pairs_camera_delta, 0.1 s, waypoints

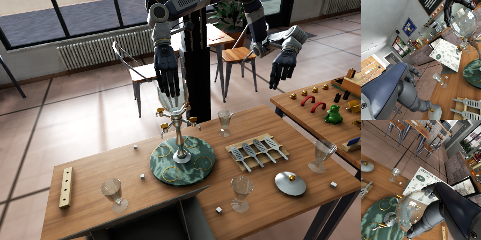R -24 -125 778, 11 79 61, 15 59 -79, 96, tips 15 -14 122, 21 106 124, 4 103 126, -12 99 121, -28 105 102. L 355 -131 826, -18 96 21, 52 -8 85, 48, tips 15 -4 124, 15 -89 125, 6 -43 74, -10 -40 66, -21 -39 59. Base. Camera 765, -10 -79 -61

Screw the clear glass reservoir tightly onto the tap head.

R: position x=+0 y=+4 z=-1 rotation rx=+2.7 ry=+20.8 rz=+16.0 grip=-8 thumb thumb_x=+1 thumb_y=+11 thumb_z=+3 index index_x=-1 index_y=-5 index_z=+2 middle middle_x=+0 middle_y=-2 middle_z=+1 ring ring_x=+0 ring_y=-1 ring_z=+1 little little_x=+0 little_y=+1 little_z=-1 | L: position x=+0 y=+0 z=+0 grip=-1 thumb thumb_x=+0 thumb_y=+0 thumb_z=+0 index index_x=-1 index_y=-1 index_z=+0 middle middle_x=+0 middle_y=+0 middle_z=+0 ring ring_x=+0 ring_y=+0 ring_z=-1 little little_x=+0 little_y=+0 little_z=-1 | base forward=+1 left=+0 turn_left=+0.0
